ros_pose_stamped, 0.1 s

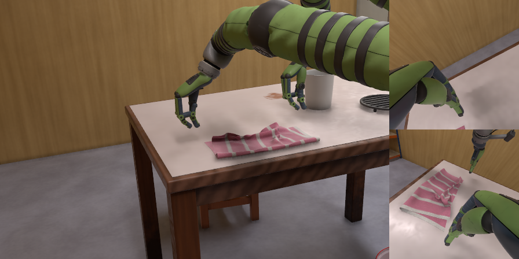R 504 -402 63, -18 11 -98, 70 71 -4, 0, tips 16 30 146, 16 51 144, 6 34 81. L 751 -152 61, 3 -7 -100, -69 -72 3, 0, tips 16 -29 146, 15 -51 144, 6 -35 80. Camera 176 857 452, 46 -82 -33, -88 -47 -7
right_pose: {position: {x: 0.5041, y: -0.4016, z: 0.0628}, orientation: {x: -0.377, y: -0.920, z: -0.020, w: 0.104}}
right_gripper: {position: 0.0000}
right_thumb: {thumb_x: 0.0163, thumb_y: 0.0297, thumb_z: 0.1465}
right_index: {index_x: 0.0156, index_y: 0.0514, index_z: 0.1440}
right_middle: {middle_x: 0.0064, middle_y: 0.0344, middle_z: 0.0807}
left_pose: {position: {x: 0.7508, y: -0.1516, z: 0.0615}, orientation: {x: 0.927, y: -0.374, z: 0.027, w: 0.029}}
left_gripper: {position: 0.0000}
left_thumb: {thumb_x: 0.0160, thumb_y: -0.0295, thumb_z: 0.1463}
left_index: {index_x: 0.0155, index_y: -0.0510, index_z: 0.1436}
left_middle: {middle_x: 0.0062, middle_y: -0.0347, middle_z: 0.0801}

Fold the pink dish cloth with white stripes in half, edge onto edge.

right_pose: {position: {x: 0.5042, y: -0.4015, z: 0.0628}, orientation: {x: -0.377, y: -0.920, z: -0.019, w: 0.104}}
right_thumb: {thumb_x: 0.0153, thumb_y: 0.0308, thumb_z: 0.1463}
right_index: {index_x: 0.0155, index_y: 0.0518, index_z: 0.1441}
right_middle: {middle_x: 0.0061, middle_y: 0.0335, middle_z: 0.0807}
left_pose: {position: {x: 0.7508, y: -0.1515, z: 0.0614}, orientation: {x: 0.927, y: -0.374, z: 0.027, w: 0.029}}
left_thumb: {thumb_x: 0.0146, thumb_y: -0.0310, thumb_z: 0.1457}
left_index: {index_x: 0.0148, index_y: -0.0515, index_z: 0.1433}
left_middle: {middle_x: 0.0064, middle_y: -0.0344, middle_z: 0.0796}
